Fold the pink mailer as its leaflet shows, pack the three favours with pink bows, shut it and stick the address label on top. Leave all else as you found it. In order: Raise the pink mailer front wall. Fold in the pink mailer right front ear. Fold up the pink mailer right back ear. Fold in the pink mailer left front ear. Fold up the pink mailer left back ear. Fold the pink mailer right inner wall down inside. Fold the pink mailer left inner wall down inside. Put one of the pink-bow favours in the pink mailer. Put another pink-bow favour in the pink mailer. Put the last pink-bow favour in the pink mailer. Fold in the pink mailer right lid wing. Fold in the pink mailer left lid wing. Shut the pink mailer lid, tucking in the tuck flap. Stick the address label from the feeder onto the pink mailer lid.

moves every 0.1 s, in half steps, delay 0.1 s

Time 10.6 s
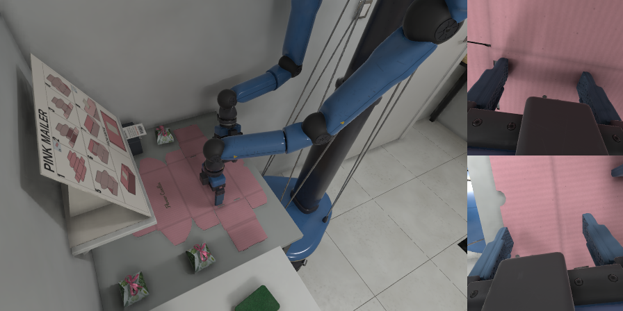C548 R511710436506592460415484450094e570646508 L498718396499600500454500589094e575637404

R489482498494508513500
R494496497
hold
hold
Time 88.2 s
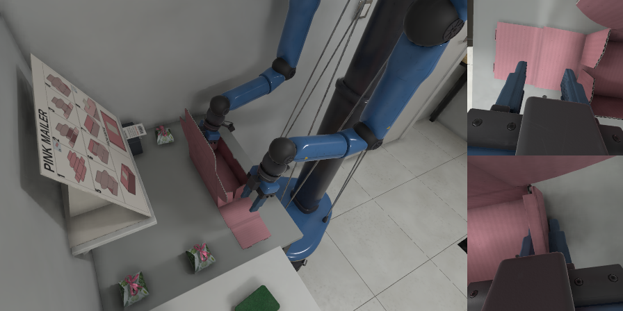C548 R483716445469594486454498589014e562646501 L529695369475596487455500589055e616646408

L521574449521512468500
L519572464518512474500
L509544481511506485500
L500514492
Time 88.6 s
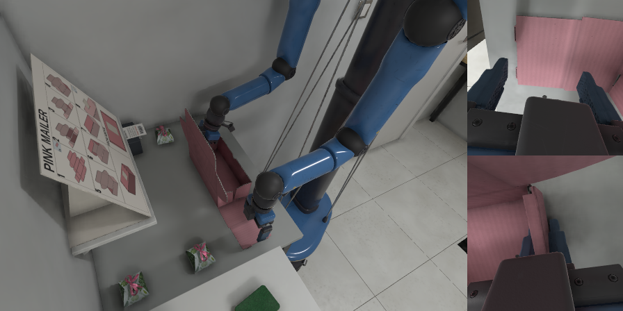C548 R483716445469594486454498589014e562646501 L534709358498600504462495592094e601645399

hold
hold
hold
hold
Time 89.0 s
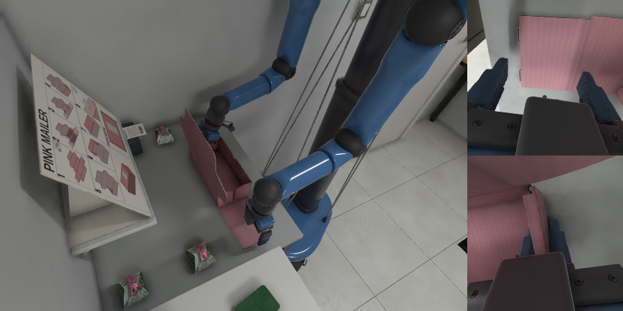C548 R483716445469594486454498589014e562646501 L535711358500600505462495592094e600645398

L493504496
L491504498
hold
hold
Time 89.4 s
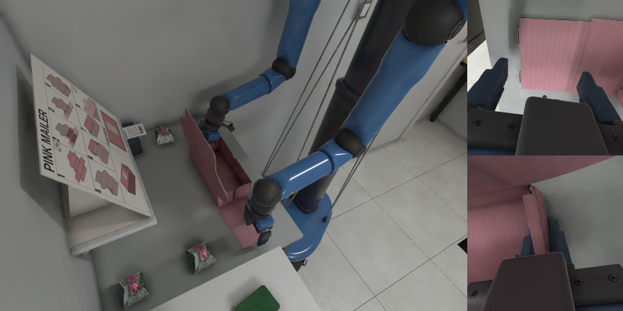C548 R483716445469594486454498589014e562646501 L534711357500600505462495592094e600645398

hold
L494520500501500499500
L494536503
L494538503501500499500
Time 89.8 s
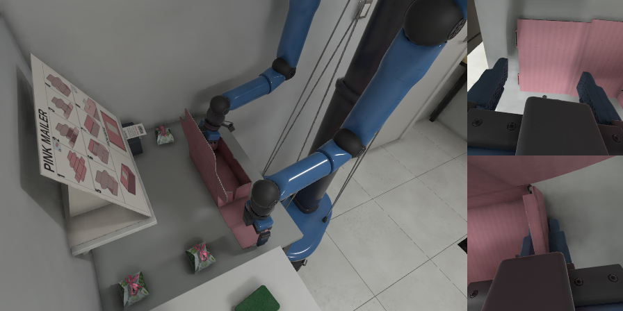C548 R483716445469594486454498589014e562646501 L534714358500600505462495592094e599645398

L493532505
L490518508
L488510513
L488508513
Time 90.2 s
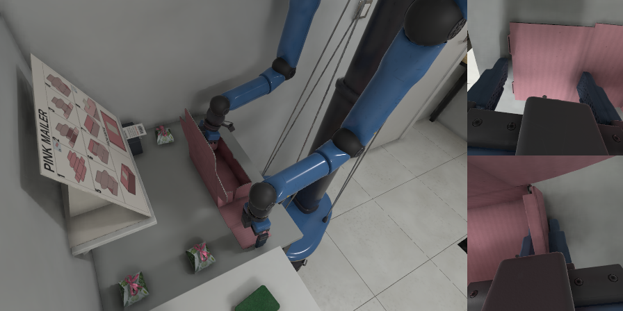C548 R483716445470594486454498589014e562646501 L533718359501600504461496592094e598644398

L489506512
L492504509503500503500
L493502507503502506500
L493500507503502506500
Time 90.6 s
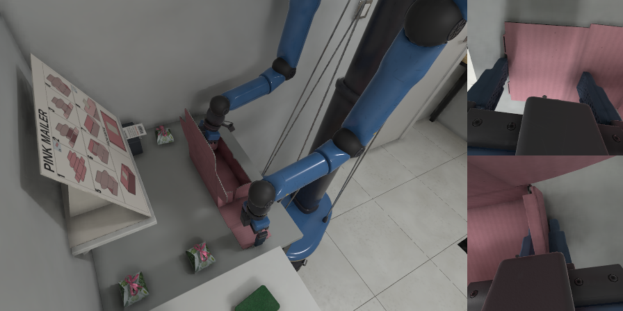C548 R483716445470594486454498589014e562646501 L533718360500600503461497592094e599645398

L493500507503502506500
L492500506502502507500
L492500506500502508500
L490500508498502511500
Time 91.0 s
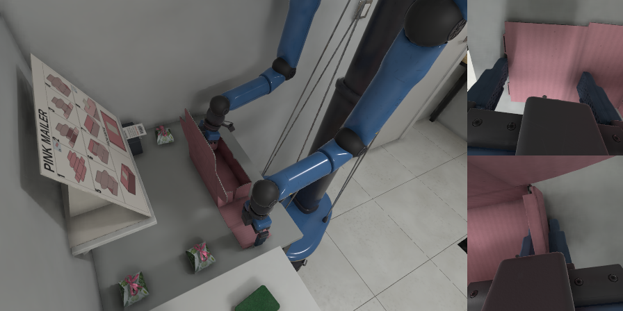C548 R483716445470594486454498589014e562646501 L533718360496600502461496592094e601645399

L492498509497502516500
L492496509497502521500
L492494509497502527500
L491494510496500531500
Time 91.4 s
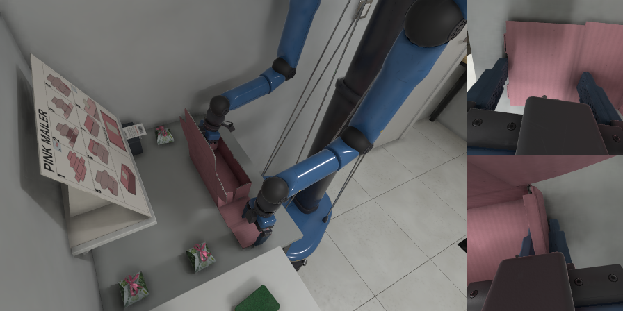C548 R483716445470594486454498589014e562646501 L533717360482598497462495592094e607646403

L488492511494494530500
L483488509498484523500
L482484508504478514496
L483480507508480510500
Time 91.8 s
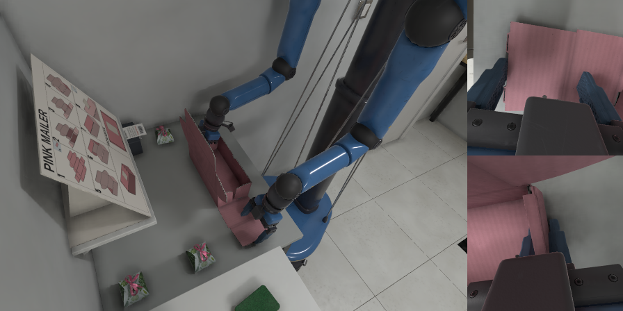C548 R483716445470594486454498589014e562646501 L531714360464593490455492589094e617646409

L486478506513486506486
L490478508516496503500
L491480513517504499482
L492480512521508492500
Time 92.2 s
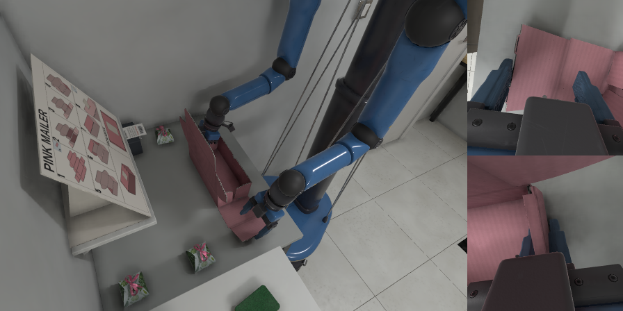C548 R483716445470594486454498589014e562646501 L531708360462592493449485585077e617646410

L491480513525512487478
L489482515521512486500
L490486518516512488500
L488488519516514488500
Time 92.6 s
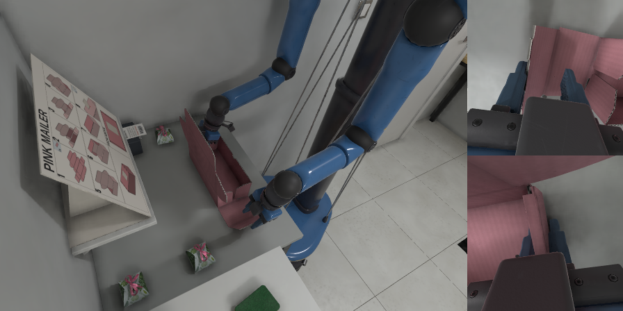C548 R483716445470594486454498589014e562646501 L530703363471595509454478586047e611646405

L484492521518512489493
L481502524523508486500
L481512524526504483500
L485528516518502489500
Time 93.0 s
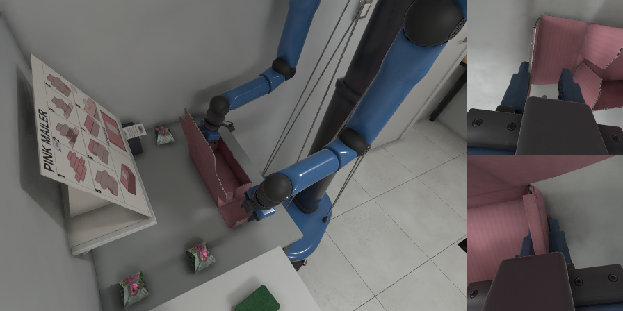C548 R483716445470594486454498589014e562646501 L528702368481595526457469585040e604646400

L490544508507500495500
L494552503500500497500
L496550502496500499505
L496530502
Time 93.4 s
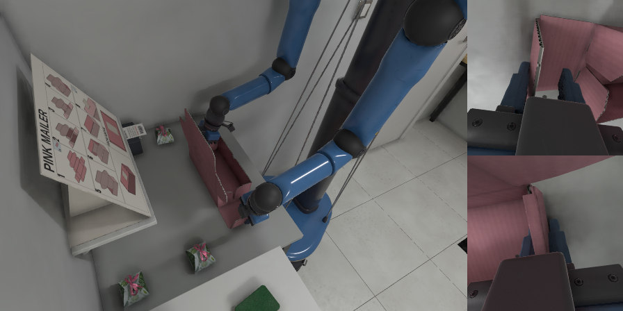C548 R483716445470594486454498589014e562646501 L527711370485594530456467584040e599645397

L493506505500500500516
L488478511506500503500
L484456521510500504530
L480446528512500505500
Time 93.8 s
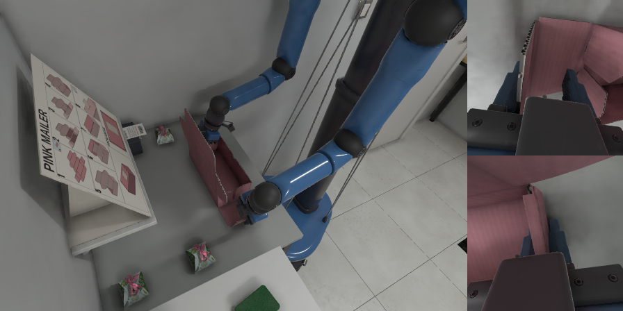C548 R483716445470594486454498589014e562646501 L526709372484594531457465583058e600645398

L475446534507500504515
L472452540499500499500
L470460545490500493500
L470472548485500492500
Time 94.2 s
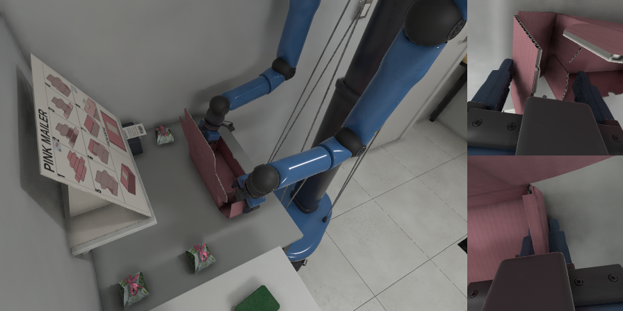C548 R483716445470594486454498589014e562646501 L521697380483593532457464583081e600645399

L468480547485502492500
L467488548488502492500
L467494548490500493503
L471500544493500496500
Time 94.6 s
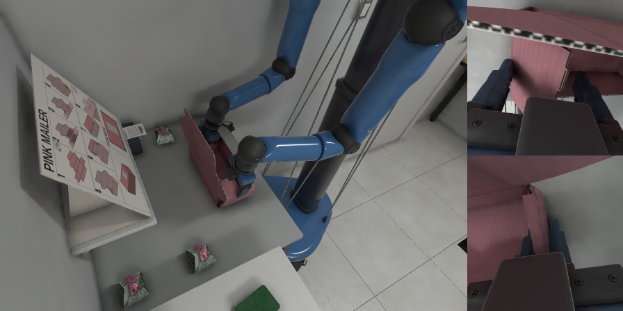C548 R483716445470594487454498589014e562646501 L516692391489597521455476586081e597645402

L474504538
L478506531503500500500
L483506522507500501503
L484508518509500502495
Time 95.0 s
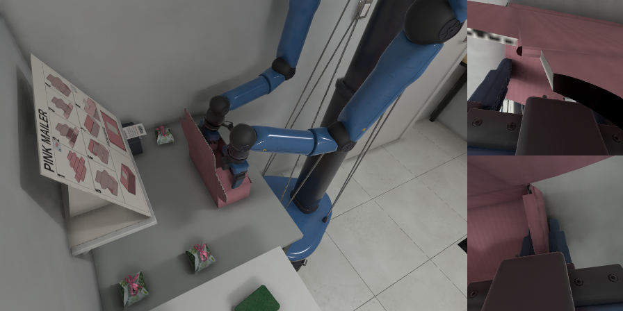C548 R483716445470594487454498589014e562646501 L511692399490598519455478587085e594644403

L487512515507500504500
hold
L492510506504502501504
L494508503
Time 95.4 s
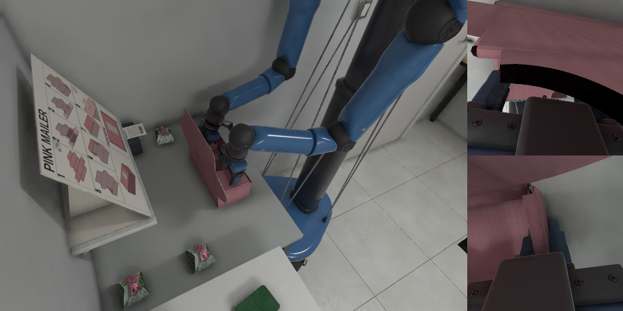C548 R483716445470594487454498589014e562646501 L510693401489597522455476586081e594644404

L494506503504500501514
L494508500
hold
hold
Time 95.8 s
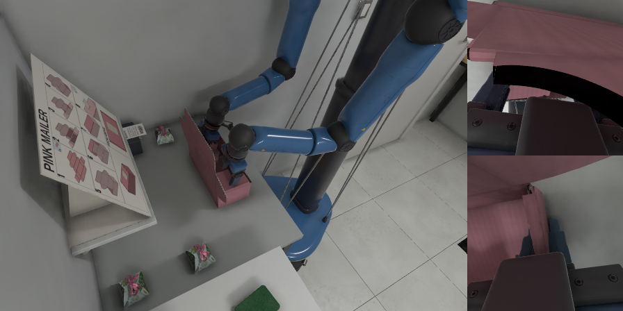C548 R483716445470595487454498589014e562646501 L510693401488597522455475586080e594644404

L500510492503500500460
L505514480501500499460
L507518474496502496460
L509518473488502492460
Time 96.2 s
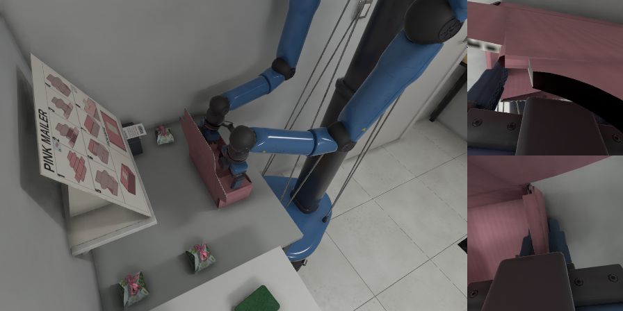C548 R483716445470595487454498589014e561646501 L511693399489597521455476586094e594644403

L507518474480500490500
L507516477477500487460
L502512486474500484465
L500510492471500485500
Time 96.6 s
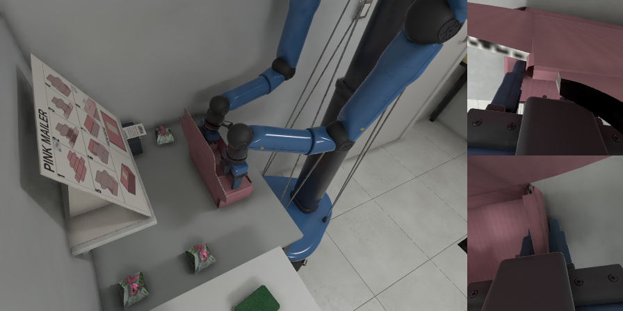C548 R483716445470595487454498589014e562646501 L514696395498600505454494588054e593644404

L501506490475502486500
L505500483482502490523
L506500478
L506500476500500500540
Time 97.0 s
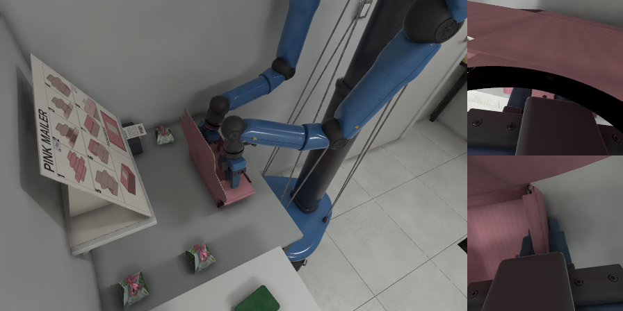C548 R483716445470595487454498589014e562646501 L515696392506599489455513588031e590643406

L507502474503500500540
L506502476504500501540
L506504476507500504533
L506506478512498505500
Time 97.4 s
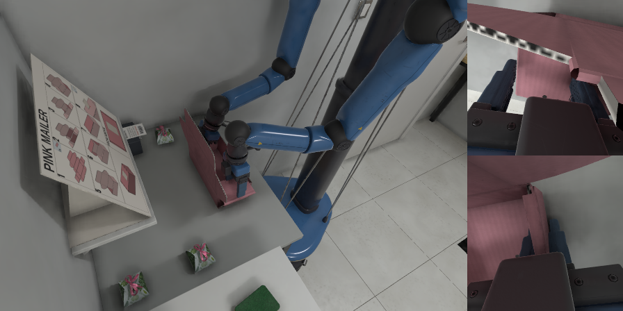C548 R483716445470595487454498589014e562646501 L517695387504600492455510589080e592644404

L502510486519498509500
L498514493525500511500
L494516497528500514500
L493518499528500514484
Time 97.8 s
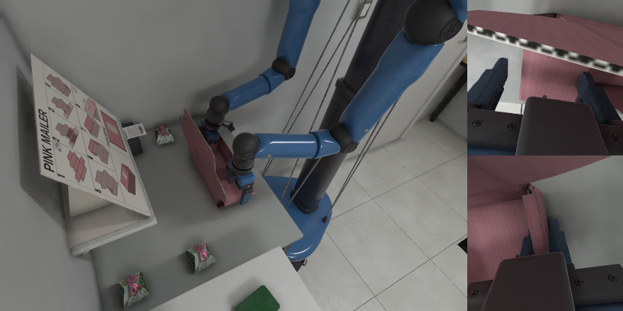C548 R483716445470595487454498589014e562646501 L518697385497600508454492588094e596645403

L496516499525500511500
L496512502520500510471
L492504509515500508500
L489502512510500504474
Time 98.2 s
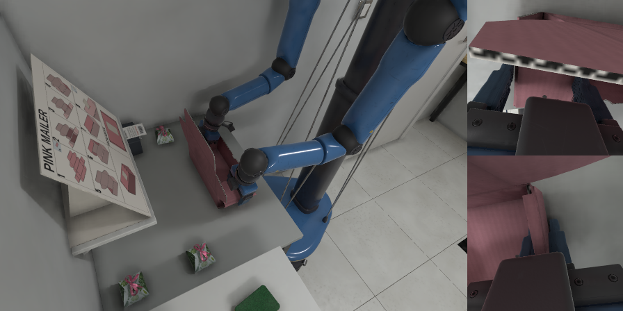C548 R483716445470595487454498589014e562646501 L518699386487596525456472585072e599645401

L485500516510500504500
L484498518512500505500
L484498518515500508500
L485498516517500508500
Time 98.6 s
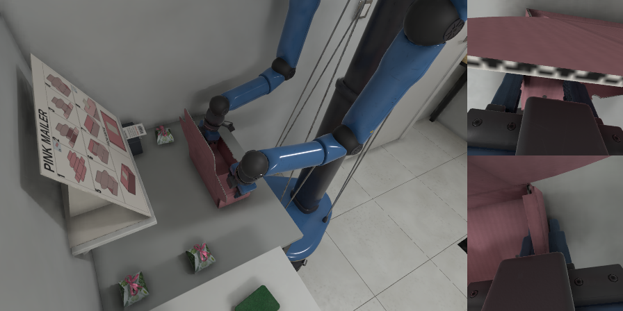C548 R483716445470595487454498589014e562646501 L516698390483593533457462582054e599645401

L489500509
L492502503504500501500
hold
hold
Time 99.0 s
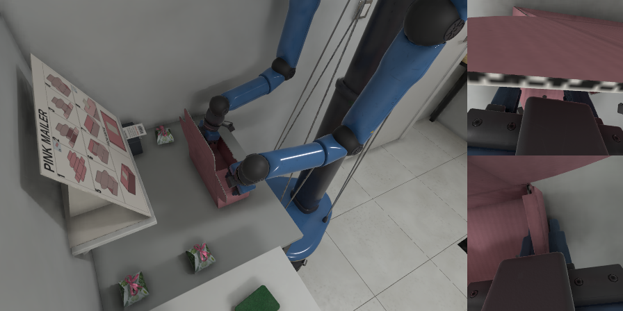C548 R483716445470595487454498589014e562646501 L515697392480590540459456579054e599645401

L499510499487500494490
L501516499474500487481
L501522496469498483500
L501528493468498482500
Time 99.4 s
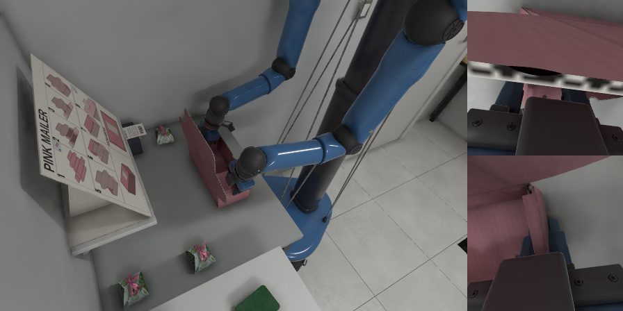C548 R483716445470595487454498589014e562646501 L515699392485595527456469584043e599645402

L500536497469500483500
L497540494469500483500
L494536489467500495500
L488530486465500509500
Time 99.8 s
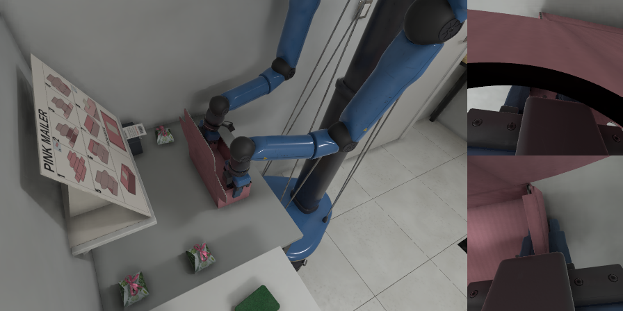C548 R483716445470595487454498589014e561646501 L516706390496600503453496588035e596645404

L486526485467500516500
L484522485470502519491
L485516487474504520500
L487512488481504521481
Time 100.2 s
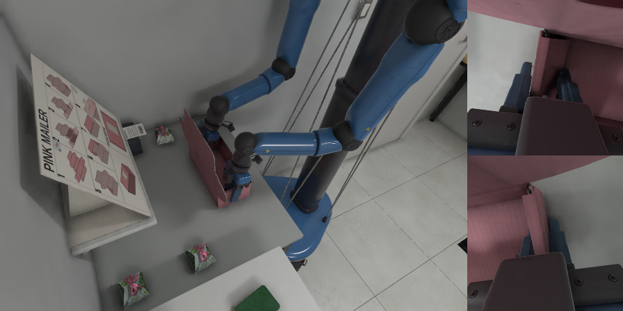C548 R483716445471595487454498589014e561646501 L514710388484596479454512588036e601645406

L494508489489502515500
L498510490497500506490
L498510493503500503490
L497510494506498503490
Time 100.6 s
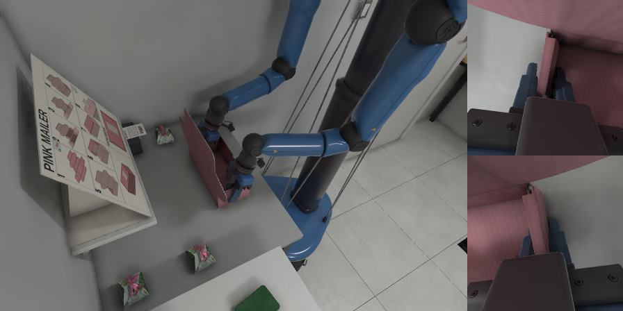C548 R483716445471595487454498589014e561646501 L513710386474594476454510588021e607646407

L496508496507498504490
L496502496509500505475
L497502497506500503500
hold
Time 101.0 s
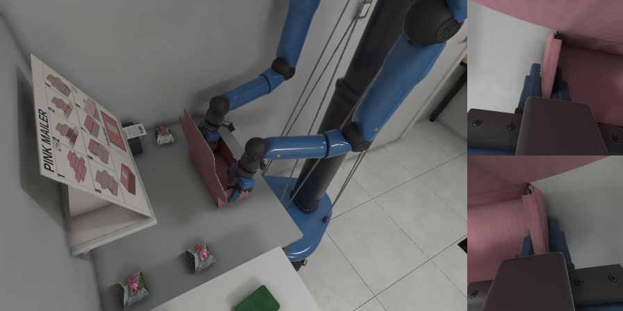C548 R483716445470595487454498589014e562646501 L513711386470594483454501589014e609646407

hold
L497502497
hold
hold
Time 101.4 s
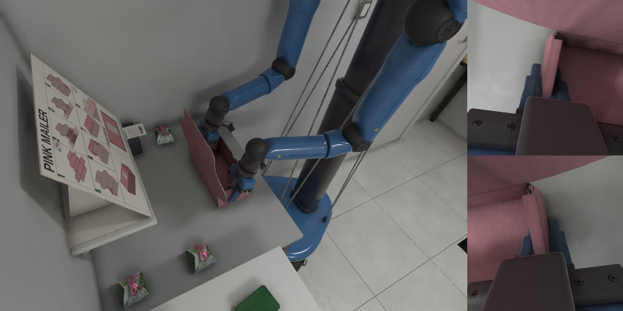C548 R483716445471595487454498589014e562646501 L513711386470594483454501589013e609646407

L497512497499500499505
L497528497
L497544497
L497552497498500496500
L498546496
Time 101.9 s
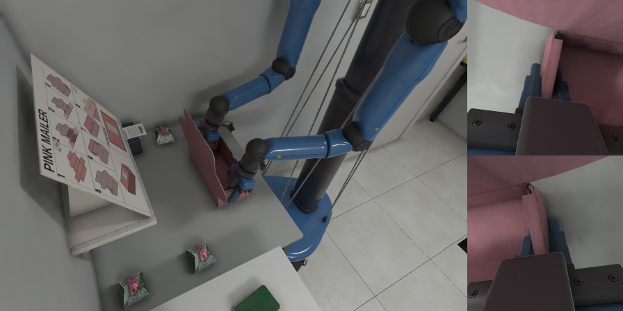C548 R483716445471595487454498589014e561646500 L513712386469593483454501589014e608646407

L497532497
L497526497
L497528497497500497500
L497534497
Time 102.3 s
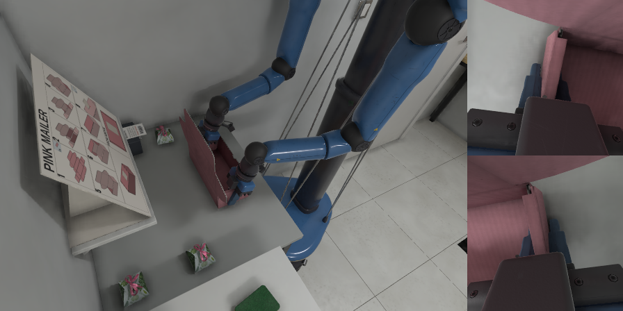C548 R483716445471595487454498589014e561646500 L513715386470594483454501589014e608646407

L497536497
hold
hold
R497520503 L497522497
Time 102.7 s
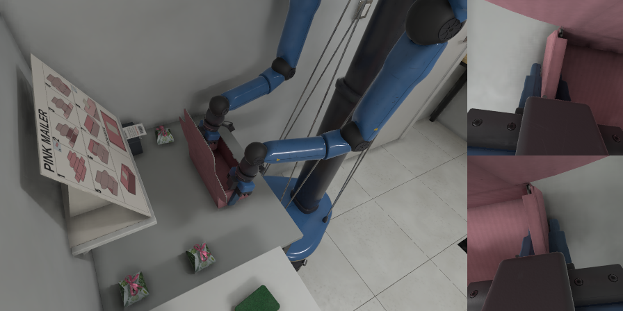C548 R483716445471595487454498589014e561646500 L513715386470594483454501589014e607646407

R497510503502500507516 L497510497497500497516
R497508503 L497508497
hold
R499508501500500506500
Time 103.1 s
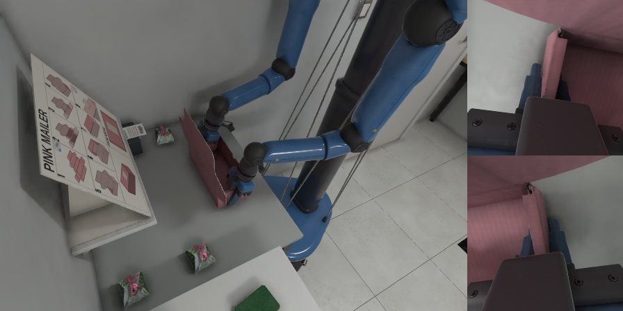C548 R483716445470595487454498589014e562647501 L513715386471594483454502589016e608647407

hold
hold
R501504501 L499502499
R507468504500500500500 L506472503500498500500
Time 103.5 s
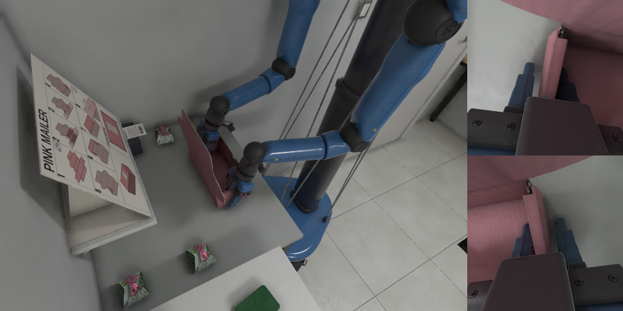C548 R483715445469594488454497589030e562646501 L513715386472594483454503589030e608646407

R516428506500500497500 L513434506503498497500
R522406509500500494500 L518416510506500497500
R519406515501500493540 L522418509506500497540
R501422538502500491540 L529428491505500494540
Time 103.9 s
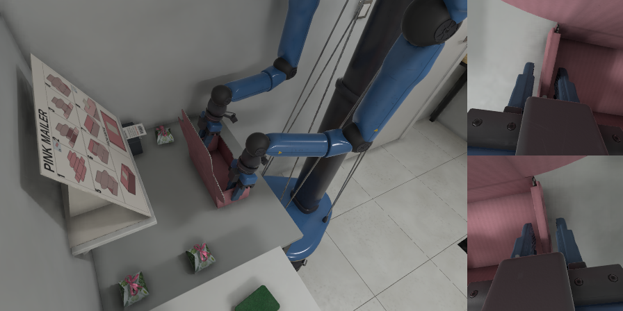C548 R485702446472595488454498589030e565647503 L515703387473595485454501589030e610647407

R481444566504500490540 L534440469504500493540
R462468590504500490540 L539464438504500493540
R447486603505500491540 L548484414503500494540
R432494600505500491540 L552492404503500494540
